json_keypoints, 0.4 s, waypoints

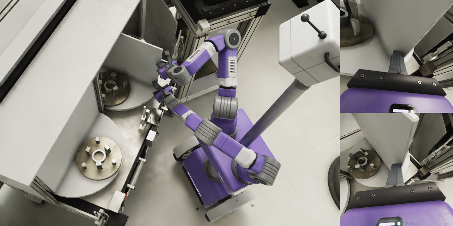R 232 -503 957, 5 -77 -64, -97 -20 17, 0. L 238 -512 772, 4 -93 -36, -97 -12 20, 0. Camera 725 246 2221, -30 -35 -89, -88 45 12
{"right": {"points": [226.0, -411.1, 1033.8, 241.4, -501.3, 955.4, 222.1, -505.3, 958.8]}, "left": {"points": [232.9, -399.9, 815.4, 228.1, -513.0, 774.4, 247.6, -510.6, 770.5]}}

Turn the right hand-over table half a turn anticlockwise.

{"right": {"points": [201.9, -442.7, 1034.5, 216.8, -532.1, 954.9, 192.6, -536.5, 959.3]}, "left": {"points": [216.9, -422.6, 817.1, 205.6, -534.7, 774.6, 225.0, -533.2, 770.2]}}
